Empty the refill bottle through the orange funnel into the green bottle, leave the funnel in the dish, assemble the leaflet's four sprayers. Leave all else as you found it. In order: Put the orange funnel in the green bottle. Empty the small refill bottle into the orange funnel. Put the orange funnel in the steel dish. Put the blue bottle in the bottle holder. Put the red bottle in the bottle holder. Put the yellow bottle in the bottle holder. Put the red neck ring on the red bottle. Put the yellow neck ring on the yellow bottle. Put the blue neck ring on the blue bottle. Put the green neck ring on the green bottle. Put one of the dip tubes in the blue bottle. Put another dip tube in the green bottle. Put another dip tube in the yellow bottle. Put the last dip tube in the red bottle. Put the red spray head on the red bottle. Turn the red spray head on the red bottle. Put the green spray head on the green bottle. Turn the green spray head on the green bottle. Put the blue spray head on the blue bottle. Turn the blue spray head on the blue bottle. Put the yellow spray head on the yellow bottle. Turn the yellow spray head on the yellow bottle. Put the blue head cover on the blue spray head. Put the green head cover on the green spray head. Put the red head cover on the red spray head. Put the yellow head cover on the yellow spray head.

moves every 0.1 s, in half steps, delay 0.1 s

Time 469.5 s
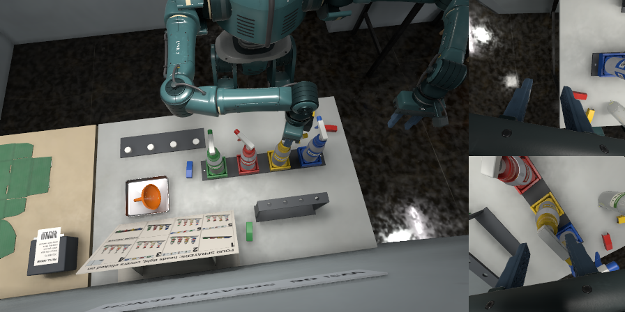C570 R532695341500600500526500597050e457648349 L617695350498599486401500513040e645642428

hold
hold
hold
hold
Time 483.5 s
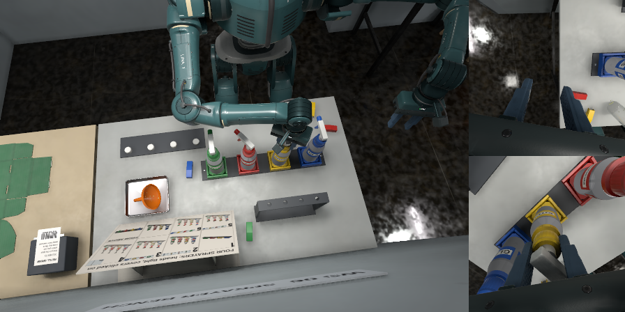C570 R532712342499600500407499537035e459670352 L617695350498599486401500513040e645642428

hold
hold
hold
hold
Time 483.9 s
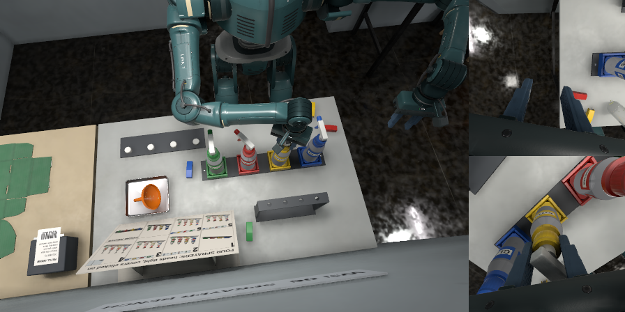C570 R532712342499600500407499537035e459670352 L617695350498599486401500513040e645642428

hold
hold
hold
hold
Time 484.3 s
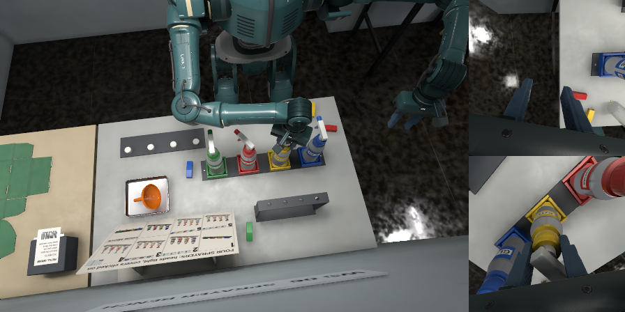C570 R532712342499600500407499537035e459670352 L617695350498599486401500513040e645642428

hold
hold
hold
hold
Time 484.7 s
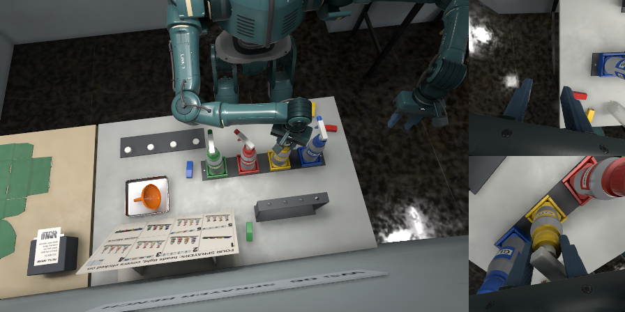C570 R532712342499600500407499537035e459670352 L617695350498599486401500513040e645642428

hold
hold
hold
hold
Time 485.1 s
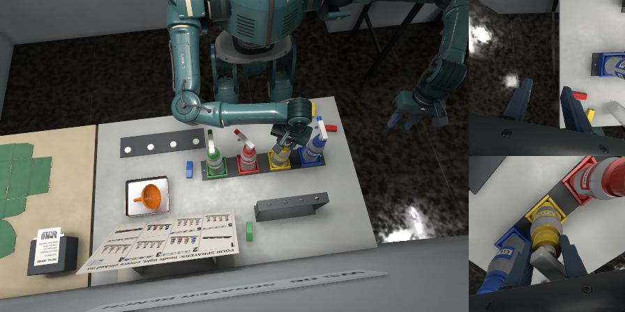C570 R532712342499600500407499537035e459670352 L617695350498599486401500513040e645642428

hold
hold
hold
hold
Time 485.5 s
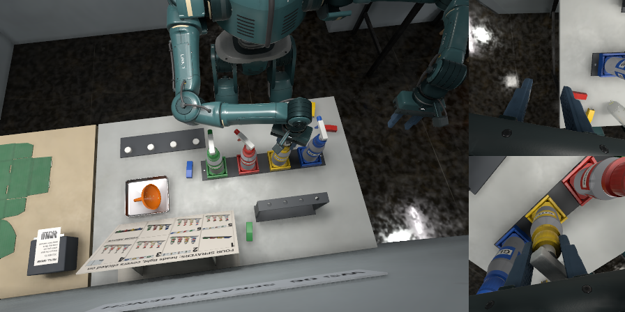C570 R532712342499600500407499537035e459670352 L617695350498599486401500513040e645642428

hold
hold
hold
hold
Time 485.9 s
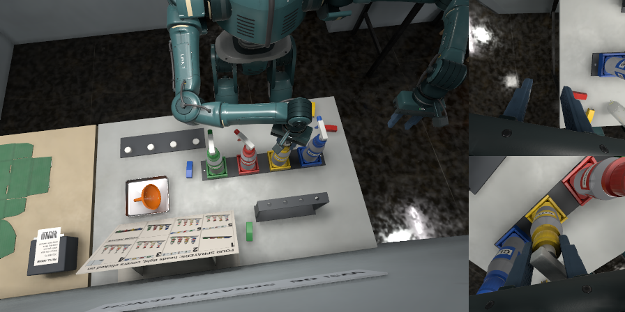C570 R532712342499600500407499537035e459670352 L617695350498599486401500513040e645642428

hold
hold
hold
hold
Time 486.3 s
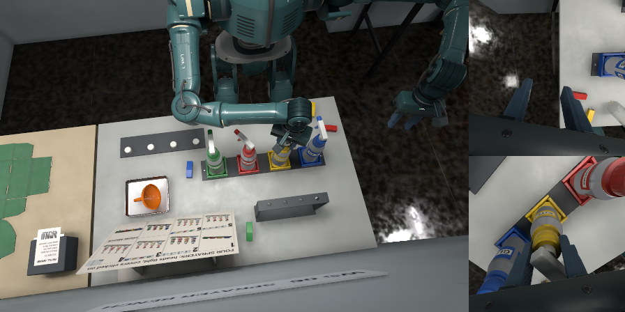C570 R532712342499600500407499537035e459670352 L617695350498599486401500513040e645642428

hold
hold
hold
hold
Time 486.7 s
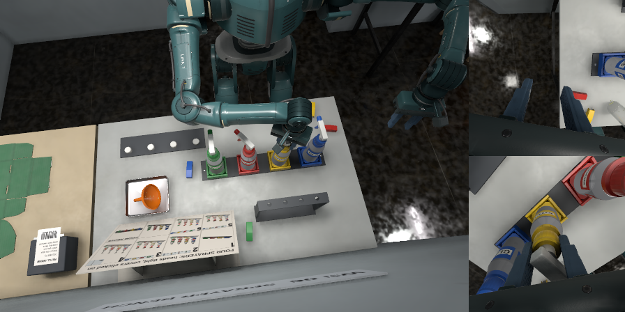C570 R532712342499600500407499537035e459670352 L617695350498599486401500513040e645642428

hold
hold
hold
hold
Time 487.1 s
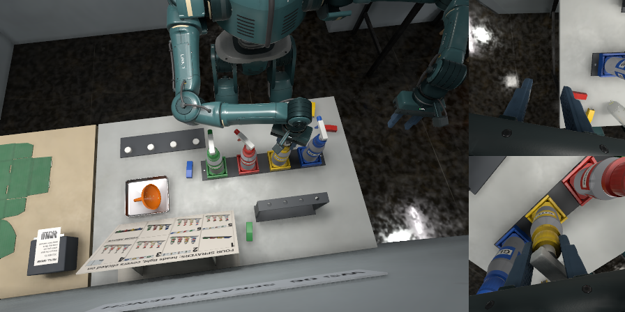C570 R532712342499600500407499537035e459670352 L617695350498599486401500513040e645642428

hold
hold
hold
hold
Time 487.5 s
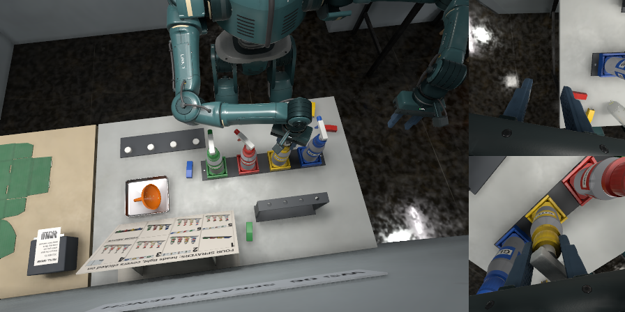C570 R532712342499600500407499537035e459670352 L617695350498599486401500513040e645642428

hold
hold
hold
hold
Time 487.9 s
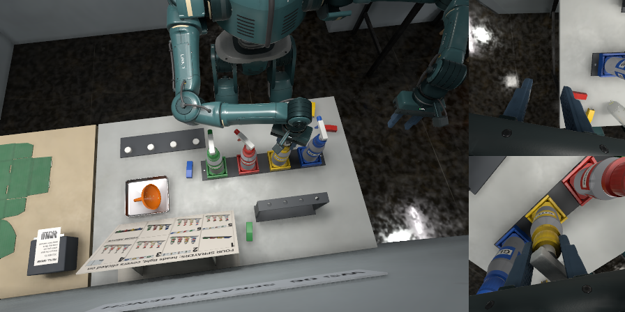C570 R532712342499600500407499537035e459670352 L617695350498599486401500513040e645642428

hold
hold
hold
hold
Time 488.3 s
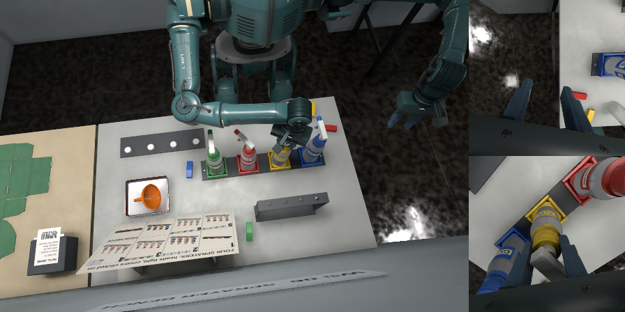C570 R532712342499600500407499537035e459670352 L617695350498599486401500513040e645642428

hold
hold
hold
hold
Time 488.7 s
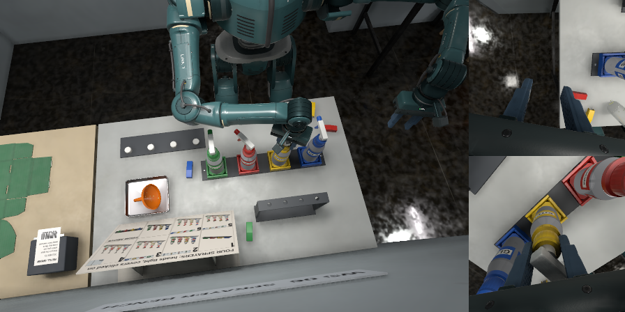C570 R532712342499600500407499537035e459670352 L617695350498599486401500513040e645642428

R500500500500500500515
R500500500500500500513
hold
hold
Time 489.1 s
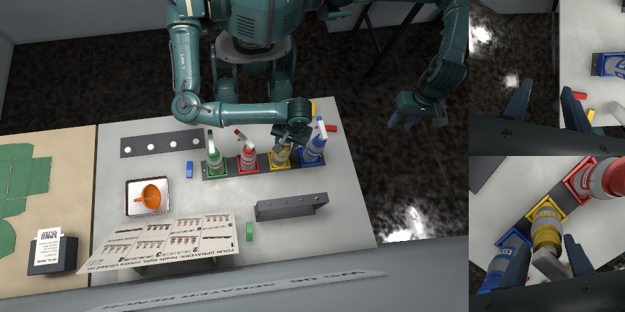C570 R532712342499600500407499537048e459670352 L617695350498599486401500513040e645642428

hold
hold
hold
R500498500
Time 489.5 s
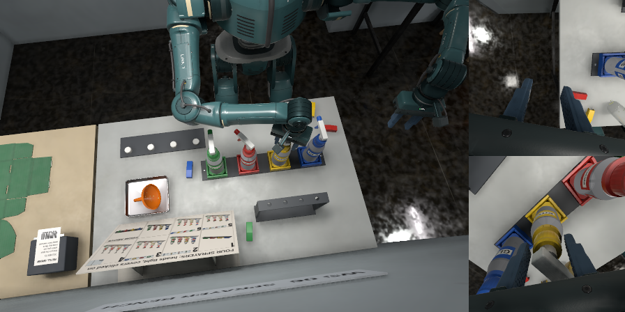C570 R532712342499600500407499537048e459670352 L617695350498599486401500513040e645642428

R500494500e499486496
R500486500
R498478500e497470492
R500466500e497458490
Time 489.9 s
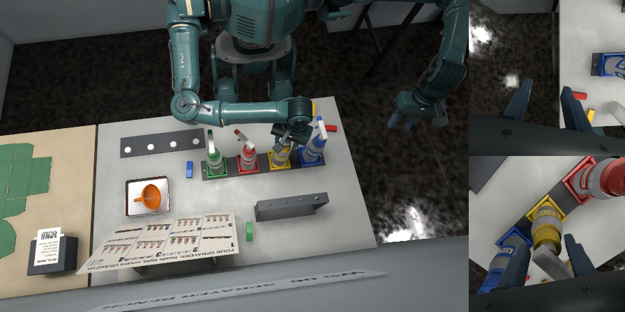C570 R532710342499600500407499537048e459668352 L617695350498599486401500513040e645642428

R500456500e499450490
R500448500
R494446499e495454493
R482450498500498500500e483450494
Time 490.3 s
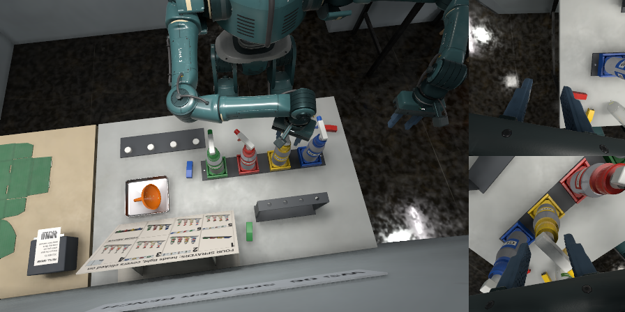C570 R532701342499600500407499537048e459659350 L617695350498599486401500513040e645641428

R465456493500496500500
R444468493500492500500e448472499
R426480494500490500500e427468503
R412488493502488500500
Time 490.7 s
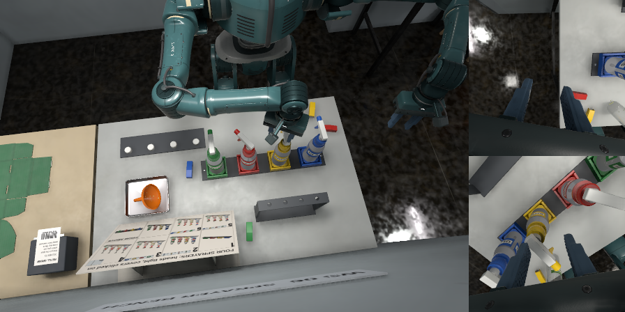C570 R523692341499600500406500533048e452651349 L617695350498599486401500513040e645641428

R404494492502486500500
R399498489500484500500
R397502487500486500500
R399500487500486500500
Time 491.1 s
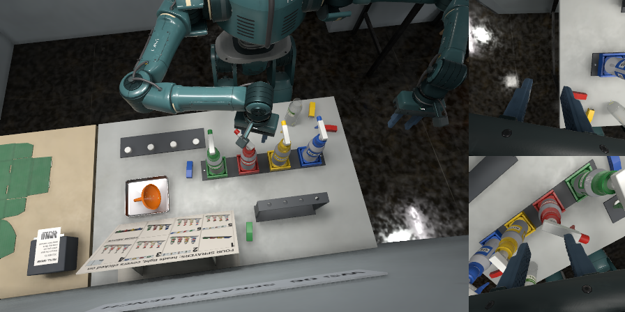C570 R503691339500600500403500523048e432648352 L617695350498599486401500513040e645642428

R399498487500486500500
R399498489500486500500e419494546
R399500489502486502500
R400498491500486502500
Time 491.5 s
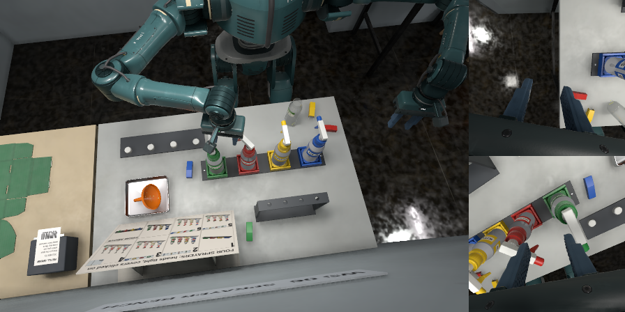C570 R481691336500600500401500513048e413649361 L617695350498599486401500513040e645642428

R400500491500486500500
R405508490500488500500
R410520490500490500500
R424534492500492500500
